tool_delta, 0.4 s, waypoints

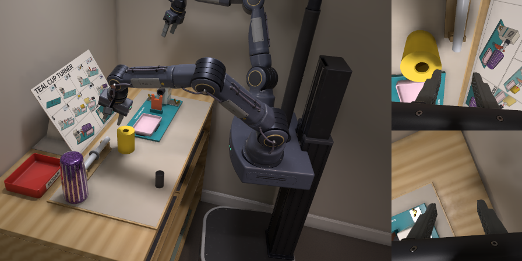R -84 590 1745, -29 94 18, 53 0 85, 60. L -250 744 1168, -21 93 31, -94 -28 19, 46. Base. Camera 892, 5 55 83, 100 -9 0

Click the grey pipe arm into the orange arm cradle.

R500500500 L590513519493527505500 B500500500
